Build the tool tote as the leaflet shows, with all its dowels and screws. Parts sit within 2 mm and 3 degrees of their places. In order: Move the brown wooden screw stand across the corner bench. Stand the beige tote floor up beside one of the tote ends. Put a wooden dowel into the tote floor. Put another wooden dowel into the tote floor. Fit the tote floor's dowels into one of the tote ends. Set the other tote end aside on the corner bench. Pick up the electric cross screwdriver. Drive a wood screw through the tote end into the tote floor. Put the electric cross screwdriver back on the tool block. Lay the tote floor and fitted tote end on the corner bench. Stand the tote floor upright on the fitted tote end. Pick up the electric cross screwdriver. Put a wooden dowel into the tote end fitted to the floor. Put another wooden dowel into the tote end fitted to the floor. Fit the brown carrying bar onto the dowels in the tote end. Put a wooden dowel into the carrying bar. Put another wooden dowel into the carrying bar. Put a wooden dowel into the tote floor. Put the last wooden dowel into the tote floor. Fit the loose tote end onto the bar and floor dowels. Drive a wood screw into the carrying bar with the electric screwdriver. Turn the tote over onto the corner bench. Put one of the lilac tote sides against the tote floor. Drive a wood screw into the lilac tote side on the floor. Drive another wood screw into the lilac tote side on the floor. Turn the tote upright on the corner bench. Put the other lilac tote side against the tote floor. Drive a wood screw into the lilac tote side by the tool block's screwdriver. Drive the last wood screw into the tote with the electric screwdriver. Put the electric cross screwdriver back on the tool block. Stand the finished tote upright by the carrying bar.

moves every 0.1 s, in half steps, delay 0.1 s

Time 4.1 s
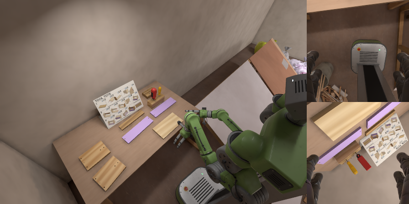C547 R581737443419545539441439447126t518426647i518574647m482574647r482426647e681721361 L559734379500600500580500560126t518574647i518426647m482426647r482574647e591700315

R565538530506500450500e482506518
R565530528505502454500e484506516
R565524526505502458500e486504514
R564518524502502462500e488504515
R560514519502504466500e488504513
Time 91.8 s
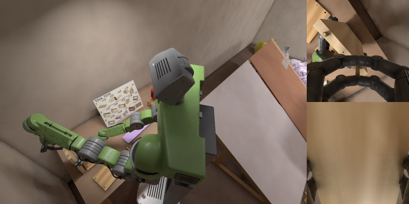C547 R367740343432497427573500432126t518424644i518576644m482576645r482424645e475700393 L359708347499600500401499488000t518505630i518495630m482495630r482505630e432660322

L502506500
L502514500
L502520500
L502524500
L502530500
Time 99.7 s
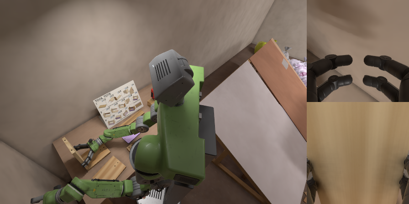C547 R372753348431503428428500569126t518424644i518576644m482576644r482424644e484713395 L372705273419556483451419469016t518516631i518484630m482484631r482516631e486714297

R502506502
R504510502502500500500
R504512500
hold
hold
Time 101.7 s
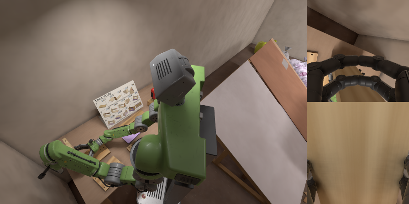C547 R372755348431503428428499569126t518424644i518576644m482575645r482424644e481712395 L370705320464593507413464535000t518506629i518496629m482496630r482506630e456694305

Re498504500 L495500596486540464500t500480484i500529474m500530471e446404548
Re498504500 L496500588488538466500r500469472e450404549
L497500578489534471500e450418547
R504508500 L499500558493524477500i500530473
L500498538496516485500t500480483
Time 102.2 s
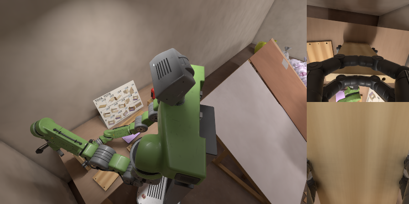C547 R372755349431503428428500569126t518424644i518576644m482575645r482424644e481713395 L370705343495600502424495565000t518505629i518495629m482496630r482505630e442671317

L500500516
L502500504500502500500
hold
hold
hold
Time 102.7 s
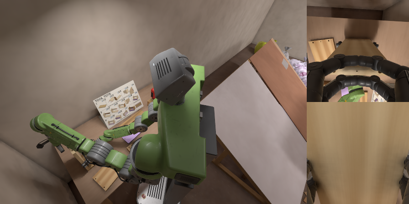C547 R372755349431503428428500569126t518424644i518576644m482575645r482424644e481712395 L370706346500600500428500569000t518505629i518496630m482496630r482505630e439667321

hold
L500498498
hold
L500500498
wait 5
Rt500523506i500472507m500456507r500538508
L502502498
Re496500500 L502506498e500496498
L502508498e502498498
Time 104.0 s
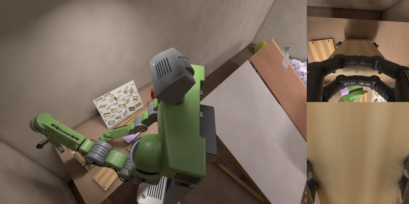C547 R372755349431503428428500569126t518424644i518576644m482575645r482424644e481712395 L369706346500600500427499569000t518505629i518496630m482496630r482505630e439667321

L504510498e500502498
L504508496500500498500
L502504498
L500500500500500500500
hold
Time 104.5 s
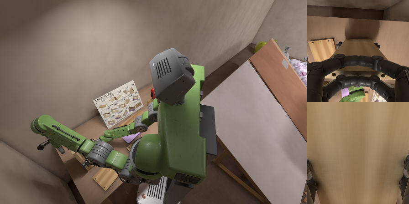C547 R372755349431503428428499569126t518424644i518576644m482575645r482424644e481712395 L370708345500600500427500569000t518505629i518496630m482496630r482505630e440667320

hold
L502506500
L502514498
L502520498
L502520498
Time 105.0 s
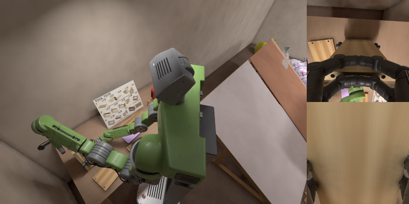C547 R372755349431503428428499569126t518424644i518576644m482575645r482424644e481712395 L370709346500600500427500569000t518505629i518496630m482496630r482505630e440668320

R504506500 L504526498
L504534498
L502540498
L502548496r500469473
L502554496m500531473r500470474
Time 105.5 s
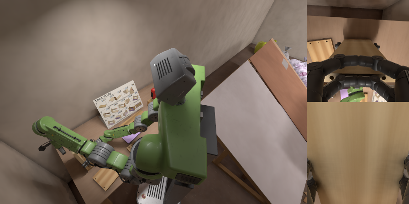C547 R372756349431503428428500569126t518424644i518576644m482576645r482424644e480712395 L370711346499600502428499569000t518505629i518496630m482495629r482505628e440669320

L504558496m500531475r500470476
L504560496
hold
R502498500500500500500t501520505i500462508m500461508r500539508 Lm500532477r500471478
hold
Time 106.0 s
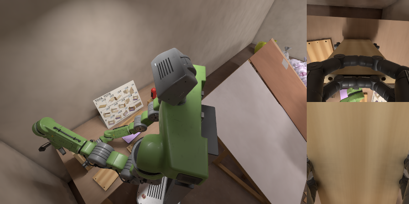C547 R372756349431503428428499569126t518425645i518577644m482576644r482424645e479711395 L369712346500600502428498569000t518505629i518496630m482493626r482504626e439670320

hold
L506552497
L506542497
L504524496
L504504496
L504482496m500532476r500471477
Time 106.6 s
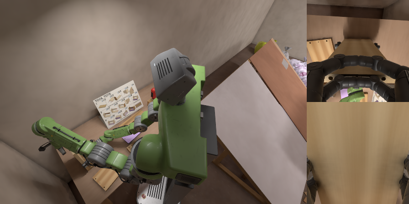C547 R372756349431503428428500569126t518424644i518576644m482576644r482424645e480712395 L369712346501600502428500569000t518505629i518496630m482494628r482504628e439669320

L504462496m500531473r500470474
L504456498m500531471r500470472
Ri500464508 L504464500
L504482500
hold
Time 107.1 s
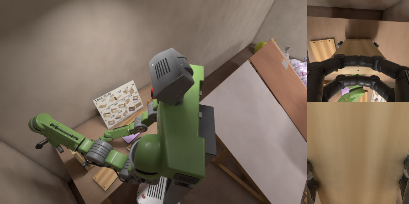C547 R372756349431503428428500569126t518424644i518576644m482576645r482424645e481712395 L369704345500600500427500569000t518505629i518496630m482495630r482505630e440664320

hold
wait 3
L506498499
hold
hold
hold
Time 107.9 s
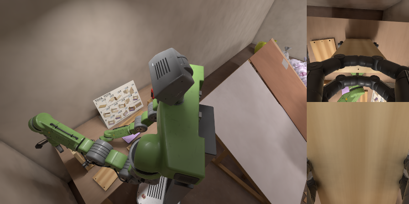C547 R372756349431503428428500569126t518424644i518576644m482576645r482424645e481712395 L370704345500600500427500569000t518505629i518496630m482495630r482505630e440664320

L504498500t500483486i500527477m500528476r500472477
Lt500493498i500519490m500521489r500480489
Lt500526516i500483517m500484516r500516516
Lt500565514i500435516m500437516r500564516
Rt499521506i501464508m501461508r501540508 Lt500591494i500407500m500411500r500591499
Lt500569485i500423488m500419485r500576488
Lt500534484
Lt500511492i500480487m500479487r500519487
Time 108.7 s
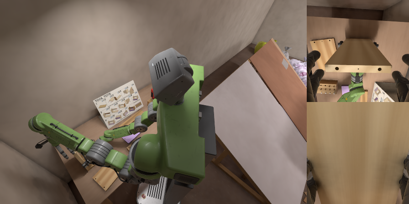C547 R372756349431503428428500569126t518424644i518576644m482576645r482424645e481712395 L370704345500600500427500569126t518590635i518417642m482418642r482583642e440664320

Lt500505496m500492494
Lr500507495
L504496500502496502500t500490508i500508504m500506503r500492504
L504492500504490504500t500488510i500513508m500512507r500487508
L506484499507478509500m500512507r500487508
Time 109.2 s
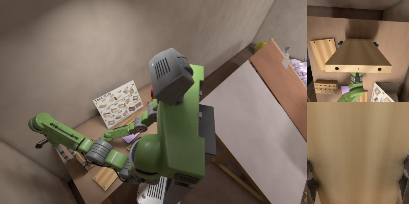C547 R372756349431503428428500569126t518424644i518576644m482576645r482424645e481712395 L370704345500600501427499568126t518599629i518399630m482399630r482600630e440664320

L506474497513462514500t500494504i500503501m500507504r500495503
L509470495518452516500t500497502i500504502m500504502r500496502
L513470495522446517500i500505503m500503502
L521478492525442513500t500493503i500515507m500513506r500488506
L532492488527440509500t500499501i500501501m500501501r500500501
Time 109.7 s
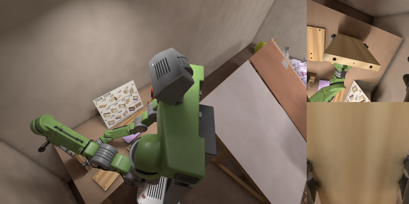C547 R372756349431503428428500569126t518424644i518576644m482576645r482424645e481712395 L370698345486598511409483539126t518587638i518412637m482411637r482587638e447667316

L542508485527440507500t500492504i500511505m500511505r500489505
L552522482528440503500t500503499i500494498m500495499r500505498e566560471
Re496502500 L561532477529442497500e564572473
L565542475527442493500e566572473
Ri501465508m501461508r501540508e492494499 L565548475525442491500i500497498e571560476
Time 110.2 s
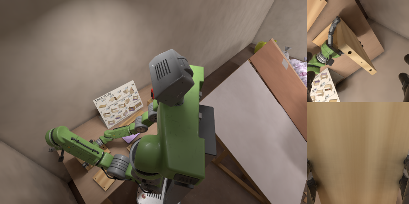C547 R372756349431503428428500569126t518424644i518576644m482576645r482424645e482713395 L381700341471593523405475481126t518585640i518416640m482415640r482584640e464681309

L565558475524442487500m500500499e575550477
L565560475522442484500
L565566477520442482500
L563566479518442480500
L561568479517442478500
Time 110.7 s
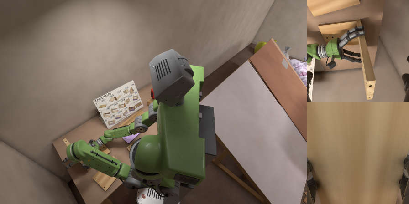C547 R372756349431503428428500569126t518424644i518576644m482576645r482424645e482713395 L397715335467591526428493431126t518587639i518413639m482413639r482587639e485693303

L557568480515440478500
L554568482511440477500
L550566484509440477500
L546564485507442477500
L542564489507440477500
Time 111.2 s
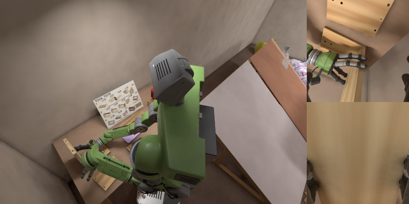C547 R372756349431503428428500569126t518424644i518576644m482576645r482424645e481713395 L411732329472594520475513404126t518587639i518413638m482413638r482587639e501696299

L535562490505440478500
L529558491501440478500
L521552494499438478500
L512548497499436478500
L506546499497436477500
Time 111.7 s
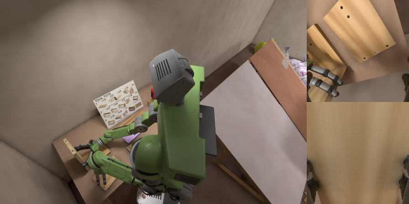C547 R372756349431503428428500569126t518424644i518576644m482576645r482424645e481713395 L420748327483598511531516406126t518587639i518413638m482413638r482587639e504695298

L502544500494438479500
L502542502494442483500
L502538502493452487500
L502528500495466491500
Rt501522506i500466508m500462508 L502516500497480494500
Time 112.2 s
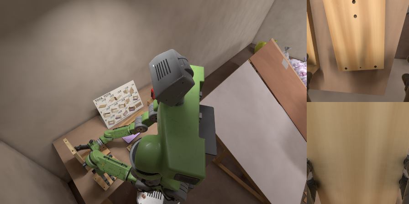C547 R372756349431503428428500569126t518424644i518576644m482576645r482424645e481713395 L421760326497600501576503435126t518587639i518413638m482413638r482587639e495695300

hold
hold
hold
hold
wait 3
L500512500
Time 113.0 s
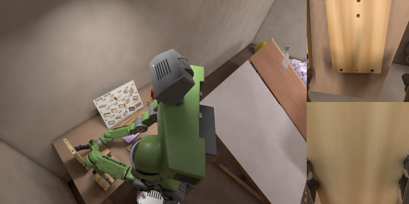C547 R372756349431503428428500569126t518424644i518576644m482576645r482424645e481713395 L421762326500600500582499442126t518587639i518413638m482413638r482587639e493695301

L500528502
L500550502
L500566502
L500570500
L502560500502500502500
